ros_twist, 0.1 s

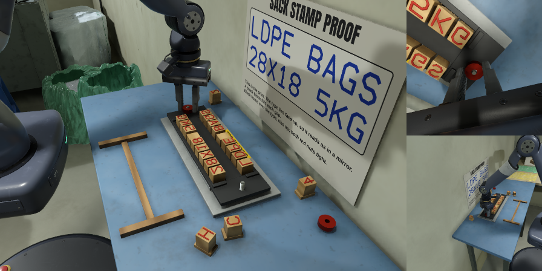R 475 145 47, 0 0 -100, -91 40 0, 28. Camera 387 -552 460, 15 80 -59, 98 -18 -1

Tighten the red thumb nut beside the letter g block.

twist: {linear: {x: -0.001, y: 0.002, z: 0.000}, angular: {x: 0.00, y: 0.00, z: -0.03}}
gripper: {position: 0.016}
